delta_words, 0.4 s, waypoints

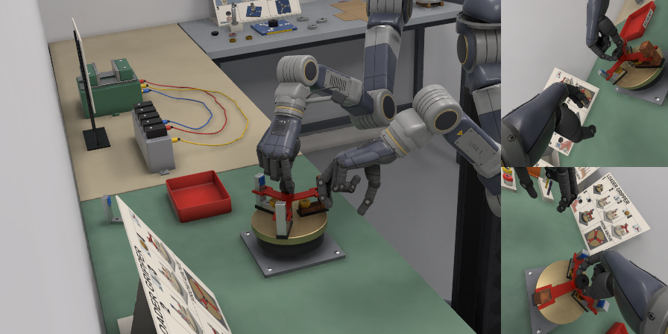R 24 666 1268, 0 100 0, -46 0 -89, 5, tips 0 33 125, 29 61 125, 7 44 70, -10 41 62, -22 40 56. L 126 630 1102, -28 94 -22, 95 22 -24, 46, tips 15 -16 124, 24 -77 125, 6 -77 125, -10 -40 66, -22 -39 60. Base. Camera 1673, -3 44 90, 100 8 0

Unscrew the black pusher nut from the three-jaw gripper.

R down 1 tipaway 0 open 9t503493500i498508500m500500500r500500500l500500500 L right 0 open 1t500500500i500500500m500500500r500500500l500500500 B500500500
